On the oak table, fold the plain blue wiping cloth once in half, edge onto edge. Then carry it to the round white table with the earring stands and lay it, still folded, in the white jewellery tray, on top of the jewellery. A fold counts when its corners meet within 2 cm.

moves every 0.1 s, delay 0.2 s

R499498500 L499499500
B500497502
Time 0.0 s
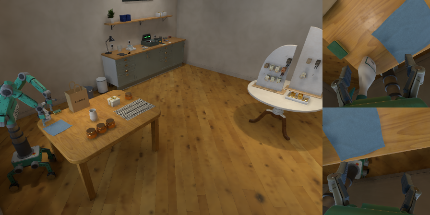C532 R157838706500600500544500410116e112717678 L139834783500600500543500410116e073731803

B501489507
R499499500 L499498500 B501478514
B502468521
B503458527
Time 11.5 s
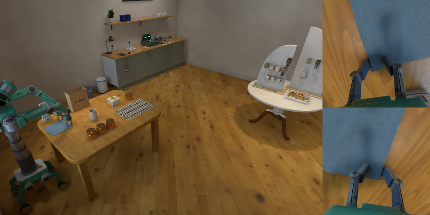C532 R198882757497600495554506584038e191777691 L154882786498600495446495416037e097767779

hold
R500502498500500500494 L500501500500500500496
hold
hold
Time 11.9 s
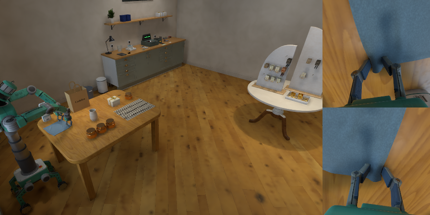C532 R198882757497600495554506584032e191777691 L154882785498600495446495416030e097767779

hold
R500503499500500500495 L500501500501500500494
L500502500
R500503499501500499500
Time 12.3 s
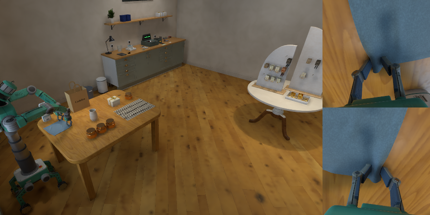C532 R198882756497600494554506584023e191777691 L154882785497600495446494416023e097767779

hold
R500503499501500500493 L500502500500500500495
hold
hold
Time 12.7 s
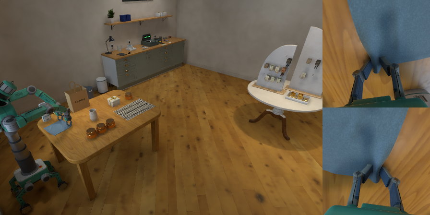C532 R198882756497600495554506584017e191778691 L154882786497600495446494416017e097767779

hold
R500502499500500499495 L500502500501500499494
hold
hold
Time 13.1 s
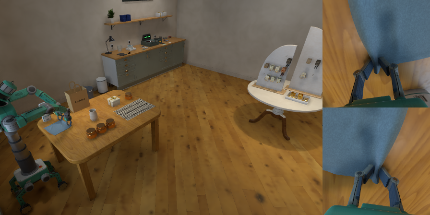C532 R198882757497600495554506584011e191778691 L155882786497600495446494416012e097767779

hold
R500502499501500500496 L500502500500500500497
L500503500500500500497
R501503498
R501503498500500500500
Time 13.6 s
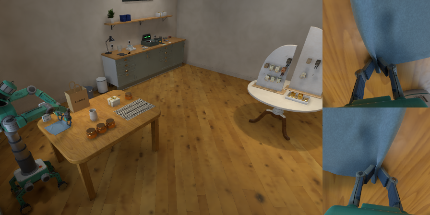C532 R198882757498600495554506584006e191777691 L155882786498600495446495416007e097767779

L500503499
R500503498
hold
hold
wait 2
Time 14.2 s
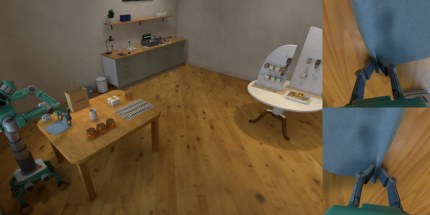C532 R198882757497600495554506584006e191777691 L155882786498600495446495416007e097767779

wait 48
Re503510499
Re508512495
Re511515493
Re510516493
Re509516493
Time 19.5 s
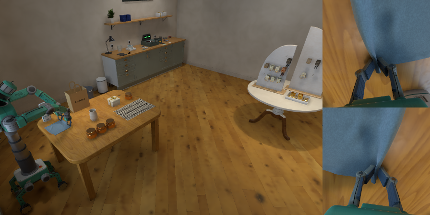C532 R198882757497600495554506584006e193779690 L155882786498600495446495416007e097767779

Re508515494 L500502499501500500500
R498498497501500499500 L499498497
R497493495502500499500 L498493494502500499500
R495488493503500498500e509485495 L495488492504500497500
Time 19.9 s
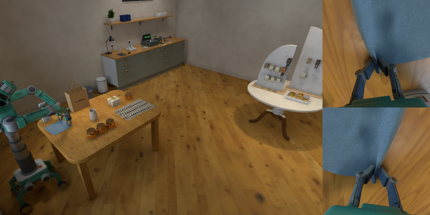C532 R198882757497600495554506584006e198783687 L155882786498600495446495416007e097767779

R494484491505500497500 L493485489505500497500
R493483489505500497500 L493483488505500497500
R492484488505500497500 L493485487505500497500
R493483488505500497500 L492483488505500497500
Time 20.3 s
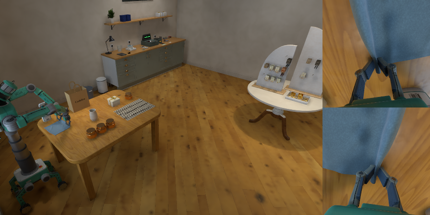C532 R195877754501600500554499584006e203771684 L153877782501600501446501416006e098756777

R493483486505500496500 L491483487505500496500
R492483485506500496500 L491484486506500496500e508475481
R491484486506500496500 L490485486506500497500e512475475
R491486486505500496500 L491486486506500497500e518476467
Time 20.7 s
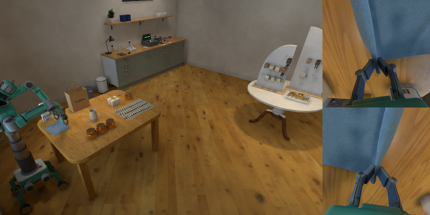C532 R193871749506600507554491584006e203761683 L150872778506600508446510416006e100746772

R491487487505500497500 L493487487506500496500
R493491487505500497500 L493491487505500497500e527485452
R494492490504500497500 L490494488504500498500e515492471
R494493491504500497500 L490495489504499498500e491497511
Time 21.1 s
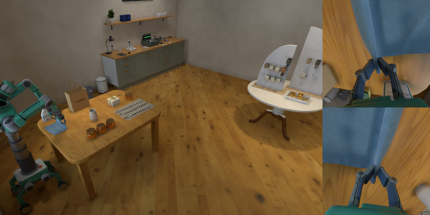C532 R189865743512598517553480582006e197745682 L146866772512598518447521418006e113732749

R493494490504500497500 L492495490504499497500e479501532
R491496489505500496500e480486505 L491496489505500496500e483504526
R490497486505500496500e487491503 L490498487506500496500e489506519
R490499484505500496500e503499498 L491499487506500495500e493509516
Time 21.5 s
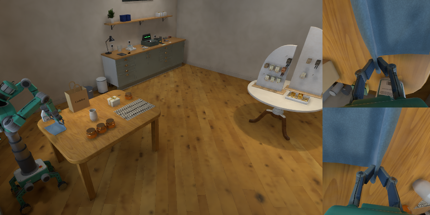C532 R187863739515596522552473581006e191739683 L143864768515596523448527419006e108731754

R491502485506500496500e517508495 L492501487506500496500e497511513
R492504486506500496500e520512495 L493503486506500496500e500513509
R493504487506500497500e515513497 L493505487506500496500e503515507
R493504487506500497500 L492505489505500497500
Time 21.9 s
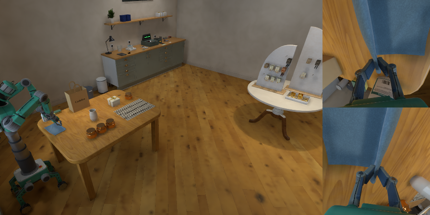C532 R183863734521593530550463578006e191737683 L139864762521593531450537422006e104734761

R493505488505500497500 L492505490504500497500
R493506489504500497500 L493506489504500497500
R494506491504500497500 L494506490504500498500
R495505492503500498500 L495505492504500498500
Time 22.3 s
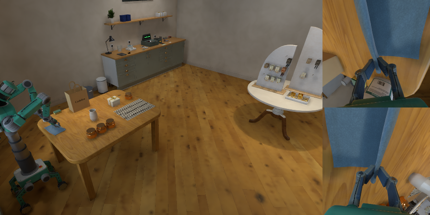C532 R180865728525589538548455575006e196742682 L136866758525589538452546425006e105740763

R497502494502500499500 L497503495
R499500497501500499500
hold
hold
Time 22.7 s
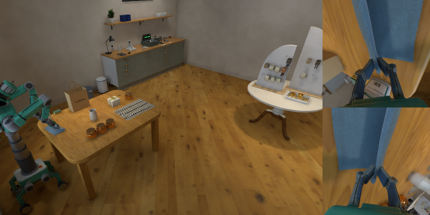C532 R178868725527587542547450573006e198747682 L134869754528586542453550427006e108745763

hold
hold
hold
L499499500
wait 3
R497503496502500499500 L498502495502500498500
R494508493504500497500 L496507491504500497500
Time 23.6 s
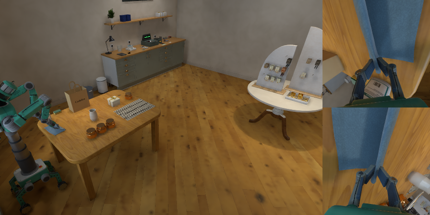C532 R178868725528586542546450573006e198747683 L134869755528586542453551427006e108745763

R493510490505500496500 L494510488505500497500
R493510489505500497500 L494510488505500497500
R493511489505500497500 L493510488505500496500
R494511489505500497500 L493510489505500496500
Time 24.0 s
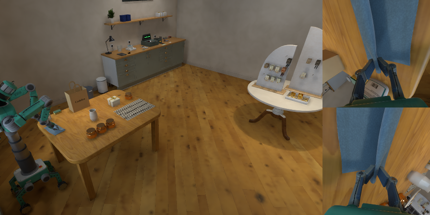C532 R176871723531583546545445571006e198752684 L133872752530583546455555430006e111751762

R494509491505500497500 L493509491505500497500
R495506493504500497500 L495507493504500498500
R496503495 L496503495
R497501497501500499506 L497500498501500499506
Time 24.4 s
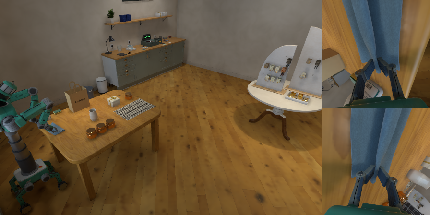C532 R173876719534579552542438566006e197761686 L130877747534578552458562434006e116761759

R498499498 L498498499
R499497499500500500521 L499497499500500500521
R499495499 L500495500
R499494500500500500537 L500494500500500500521
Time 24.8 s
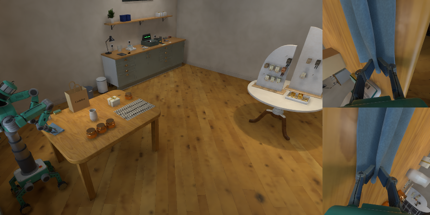C532 R172877717535577553541436565006e196764687 L129878746536577554459564435007e118764758

R500493500 L500493500
R500493500 L500492499
R500495500 L500494499
R500497499
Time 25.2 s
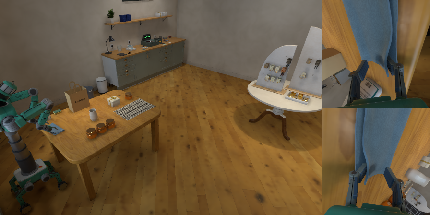C532 R172875717535577553541436565043e196762687 L129876746535577553459564435043e117761758

hold
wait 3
R499499500
hold
R499499500
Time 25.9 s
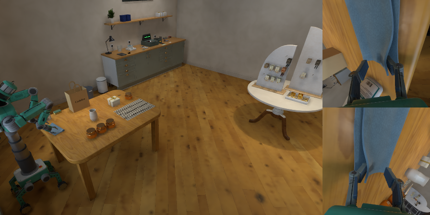C532 R172874717535577553541436565043e196761687 L129875746535577553459564435043e117760758

hold
hold
R497498496 L497498496500500501500
R495498493499500501500 L494498492499500501500
R493499491497500502500 L493499490497500501500
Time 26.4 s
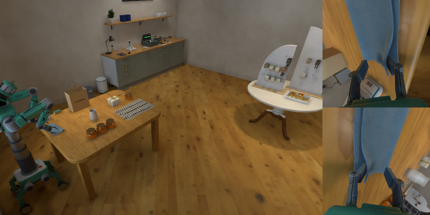C532 R172875718535577553541436565043e196761687 L129875746535577553459564435043e117760758

R493499490496500503500 L493499490496500502500
R492498489496500503500 L494499490496500503500
R492497488495500504500 L494498489495500504500
R493497489493500505500 L493498490493500505500
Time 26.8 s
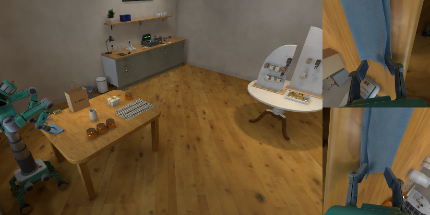C532 R169875714533580550543441568043e196759687 L127875742533580550457560433043e117760758

R495497491491500506500 L494497492491500506500
R497496494489500507500 L495496495490500507500
R498494496488500507500 L497494496489500508500
R499493498489500507500 L500493498488500508500
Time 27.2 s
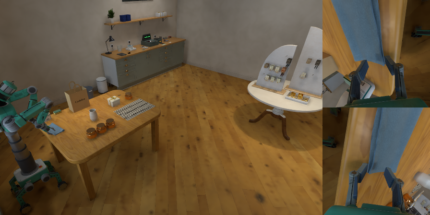C532 R167874710527587541547450573043e198756685 L124874739528586542453550427043e115757760

R500493500489500508500 L501492501488500508500
R502494503488500508500 L501493504488500508500
R503495505488500508500 L502495505489500508500
R504496506490500507500e489487501 L503496505490500507500
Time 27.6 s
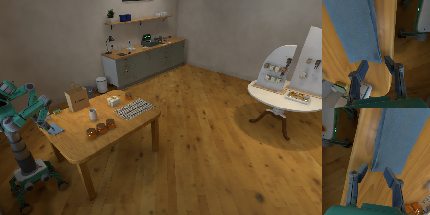C532 R167872709518595526551469580043e197747683 L124872738517595526449531420043e108747764

R503497507492500505500e496494500 L504497505492500505500
R502499505495500504500e504502499 L504498504494500504500
R502500502496500503500e510506497 L503499502496500503500
R502500499 L502499500498500501500
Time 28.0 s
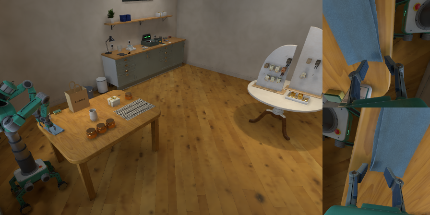C532 R168871712508599510553487584043e193741683 L126871741508599511446514417043e106739763

L499499499
hold
hold
hold
